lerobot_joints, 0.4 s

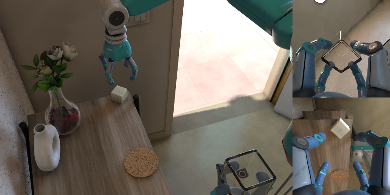R joints 62 96 -78 84 105 -72 -135, 404 -603 130, 0 1 -100, -70 71 1, 75, tips 0 -44 123, 44 0 123, 0 45 123, -44 0 123. L joints 40 -6 -55 75 28 82 22, 344 -60 354, 0 0 100, 0 -100 0, 47, tips 0 31 123, 31 0 123, 0 -30 123, -30 0 123. Torso joints 445. Camera 550 101 774, -22 -65 -73, -95 32 0
{"right_j1.pos": 62.3, "right_j2.pos": 95.7, "right_j3.pos": -77.7, "right_j4.pos": 83.6, "right_j5.pos": 104.5, "right_j6.pos": -72.5, "right_j7.pos": -134.5, "right_grip.pos": 60, "right_thumb_x.pos": 0.0, "right_thumb_y.pos": -44.2, "right_thumb_z.pos": 122.8, "right_index_x.pos": 44.5, "right_index_y.pos": 0.0, "right_index_z.pos": 123.0, "right_middle_x.pos": 0.0, "right_middle_y.pos": 44.7, "right_middle_z.pos": 123.1, "right_ring_x.pos": -44.5, "right_ring_y.pos": 0.0, "right_ring_z.pos": 123.1, "left_j1.pos": 39.7, "left_j2.pos": -6.1, "left_j3.pos": -55.2, "left_j4.pos": 75.4, "left_j5.pos": 28.2, "left_j6.pos": 81.7, "left_j7.pos": 22.4, "left_grip.pos": 38, "left_thumb_x.pos": 0.0, "left_thumb_y.pos": 30.6, "left_thumb_z.pos": 123.3, "left_index_x.pos": 30.5, "left_index_y.pos": 0.0, "left_index_z.pos": 122.9, "left_middle_x.pos": 0.0, "left_middle_y.pos": -30.1, "left_middle_z.pos": 123.0, "left_ring_x.pos": -30.3, "left_ring_y.pos": 0.0, "left_ring_z.pos": 122.9, "t1.pos": 444.9}

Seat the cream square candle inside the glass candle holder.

{"right_j1.pos": 56.6, "right_j2.pos": 91.2, "right_j3.pos": -78.9, "right_j4.pos": 78.3, "right_j5.pos": 104.2, "right_j6.pos": -65.8, "right_j7.pos": -137.6, "right_grip.pos": 60, "right_thumb_x.pos": 0.0, "right_thumb_y.pos": -44.3, "right_thumb_z.pos": 122.9, "right_index_x.pos": 44.8, "right_index_y.pos": 0.0, "right_index_z.pos": 123.0, "right_middle_x.pos": 0.0, "right_middle_y.pos": 44.8, "right_middle_z.pos": 123.2, "right_ring_x.pos": -44.2, "right_ring_y.pos": 0.0, "right_ring_z.pos": 123.0, "left_j1.pos": 39.7, "left_j2.pos": -6.1, "left_j3.pos": -55.2, "left_j4.pos": 75.4, "left_j5.pos": 28.2, "left_j6.pos": 81.7, "left_j7.pos": 22.3, "left_grip.pos": 26, "left_thumb_x.pos": 0.0, "left_thumb_y.pos": 14.0, "left_thumb_z.pos": 116.7, "left_index_x.pos": 9.5, "left_index_y.pos": 1.0, "left_index_z.pos": 114.9, "left_middle_x.pos": 0.0, "left_middle_y.pos": -9.1, "left_middle_z.pos": 114.5, "left_ring_x.pos": -9.3, "left_ring_y.pos": 1.0, "left_ring_z.pos": 114.9, "t1.pos": 445.0}
